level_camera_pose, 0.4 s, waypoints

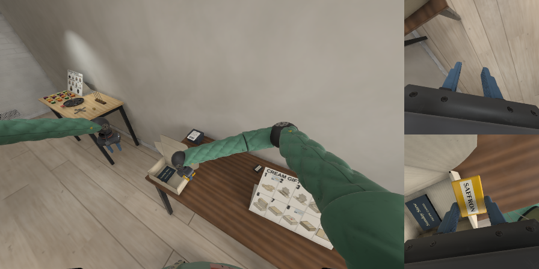R -91 770 465, 11 98 14, 79 0 -62, 49. L -567 673 597, 0 100 0, -94 0 -34, 39. Base. Head 0 41. Camera 905, 0 67 74, 100 0 0
R477693366511598514579500438049 L358668399500600500406500466039 B500500500 E500500

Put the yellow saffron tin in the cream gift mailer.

R445694386508598515586501449043
